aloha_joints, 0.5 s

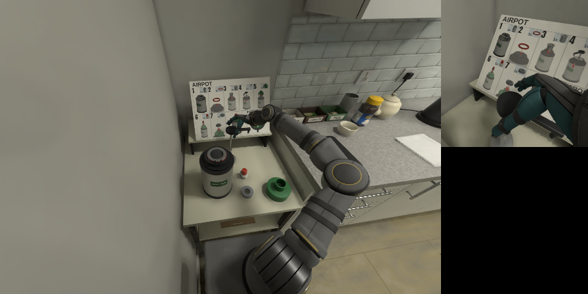R joints -118 -64 -95 84 -37 42 13, 600 17 1008, -3 58 -81, 99 11 5, 81, tips 13 -10 103, 18 89 104, 4 90 105. Torso joints 504. Base. Camera 20 147 1479, 70 -9 -71, -13 -99 0
[-2.051, -1.110, -1.650, 1.464, -0.639, 0.740, 0.220, 1.00, 0.013, -0.010, 0.103, 0.018, 0.089, 0.104, 0.004, 0.090, 0.105, 0.504, 0.000, 0.000, 0.000]

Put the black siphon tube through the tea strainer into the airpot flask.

[-2.051, -1.110, -1.650, 1.464, -0.639, 0.740, 0.220, 0.73, 0.013, 0.003, 0.105, 0.018, 0.071, 0.106, 0.004, 0.075, 0.106, 0.504, 0.000, 0.000, 0.000]
